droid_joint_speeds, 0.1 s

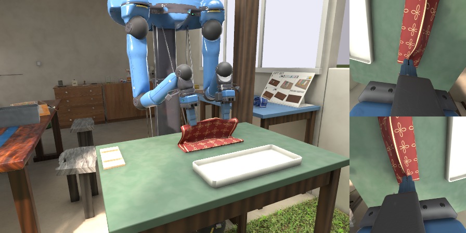R joints -27 -5 129 0 -113 -62, 373 -65 113, 17 9 -98, 99 -2 17, 2. L joints -20 -8 133 0 -113 -72, 377 110 119, 20 -7 -98, -98 1 -20, 2. Torso joints 686. Base. Camera 1209 -494 377, -90 37 -24, 39 92 -3

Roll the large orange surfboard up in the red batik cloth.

[0.24, 0.50, -0.70, 0.03, 0.02, -0.23, 1.00, 0.14, 0.58, -0.79, -0.05, -0.02, -0.16, 0.98, 0.000, 0.000, 0.000, 0.00]
